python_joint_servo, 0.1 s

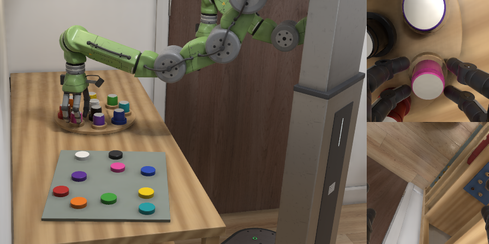R joints -17 -36 89 65 105 165 32, 410 -97 140, 0 0 -100, 0 100 0, 126, tips 18 -74 147, 18 74 147, -18 74 147, -18 -74 147. L joints 27 21 30 55 131 133 40, 540 435 44, 0 0 -100, -44 90 0, 40, tips 19 28 146, 18 -28 147, -18 -28 146, -18 28 146. Torso joints 682. Base. Camera -798 1706 802, 54 -75 -39, -80 -60 5
right.servo_j([-0.296, -0.629, 1.553, 1.143, 1.827, 2.881, 0.552])
right.gripper.move(0.126)
right.move_thumb(0.018, -0.074, 0.147)
right.move_index(0.018, 0.074, 0.147)
right.move_middle(-0.018, 0.074, 0.147)
right.move_ring(-0.018, -0.074, 0.147)
left.servo_j([0.477, 0.359, 0.522, 0.956, 2.287, 2.323, 0.691])
left.gripper.move(0.040)
left.move_thumb(0.019, 0.028, 0.146)
left.move_index(0.018, -0.028, 0.147)
left.move_middle(-0.018, -0.028, 0.146)
left.move_ring(-0.018, 0.028, 0.146)
torso.move(0.682)
base.move(0.000, 0.000, 0.000)

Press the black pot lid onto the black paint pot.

left.servo_j([0.477, 0.359, 0.530, 0.954, 2.279, 2.335, 0.684])
left.gripper.move(0.039)
left.move_thumb(0.019, 0.027, 0.146)
left.move_ring(-0.018, 0.028, 0.147)
